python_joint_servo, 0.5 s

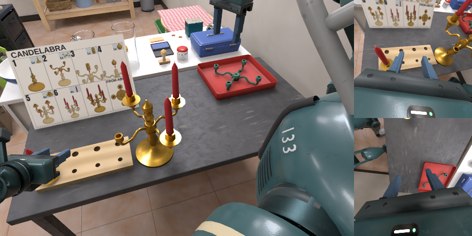R joints 123 49 -99 96 -67 104 145, 441 -245 353, 0 0 -100, 99 -12 0, 65. L joints 46 67 -45 96 104 -47 -36, 556 289 179, 55 -60 -58, -74 -68 0, 46. Torso joints 388. Base. Camera 91 284 635, 52 -48 -71, -70 -72 -3
right.servo_j([2.147, 0.849, -1.721, 1.669, -1.161, 1.819, 2.539])
right.gripper.move(0.065)
left.servo_j([0.799, 1.167, -0.783, 1.677, 1.809, -0.815, -0.631])
left.gripper.move(0.046)
torso.move(0.388)
base.move(0.000, 0.000, 0.000)

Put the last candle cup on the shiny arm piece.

right.servo_j([2.148, 0.848, -1.720, 1.668, -1.161, 1.820, 2.539])
left.servo_j([0.717, 1.193, -0.852, 1.626, 1.754, -0.616, -0.592])
